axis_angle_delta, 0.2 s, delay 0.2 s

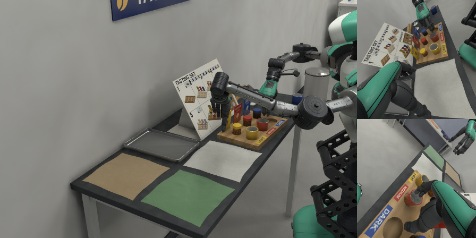R 405 -57 923, 3 0 -100, 33 95 1, 74, tips 16 2 125, 23 91 125, 6 91 125, -10 40 66, -22 39 60. L 595 307 1022, 0 0 -100, 0 100 0, 96, tips 15 12 123, 21 -106 124, 4 -106 125, -13 -107 122, -28 -104 102. Base. Camera 522 1688 1676, 16 -89 -42, -99 -17 -3

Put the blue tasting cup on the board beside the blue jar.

right position: -3.8 -7.6 0.0; rotation: -0.04 0.14 0.99 4.9; gripper: 7.4; thumb: 0.0 0.0 0.0; index: 0.0 0.0 0.0; middle: 0.0 0.0 0.0; ring: 0.0 0.0 0.0; little: 0.0 0.0 0.0
left position: 0.0 0.0 0.0
base: 0.0 0.0 0.0
